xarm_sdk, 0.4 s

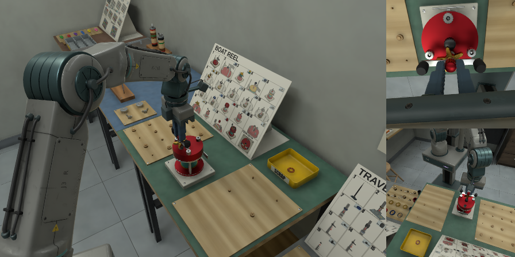R 432 441 162, -1 0 -100, 24 -97 0, 17. Camera 266 -257 731, 23 76 -61, 94 -33 -5
arm.set_servo_cartesian([431.8, 441.5, 161.9, 180.0, 0.4, 13.8])
arm.set_gripper_position(129)

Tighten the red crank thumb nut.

arm.set_servo_cartesian([431.9, 441.7, 160.8, 179.4, 0.4, -36.5])
arm.set_gripper_position(0)
